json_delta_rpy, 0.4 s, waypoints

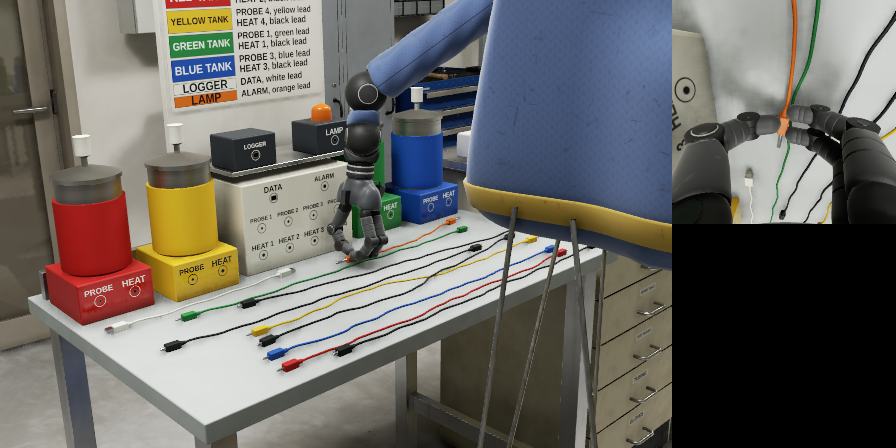R 752 -374 15, 3 12 -99, -100 9 -2, 5, tips 0 -16 158, 15 12 160, -15 13 160. Base. Camera -270 896 575, 62 -73 -28, -77 -64 -3

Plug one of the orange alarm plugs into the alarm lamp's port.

{"arm": {"position": {"x": -0.8, "y": 0.8, "z": 17.1}, "grip": 0.00, "thumb": {"thumb_x": 0.0, "thumb_y": 6.3, "thumb_z": -3.6}, "index": {"index_x": 0.0, "index_y": -4.9, "index_z": -2.7}, "middle": {"middle_x": 0.0, "middle_y": -6.1, "middle_z": -3.1}}}
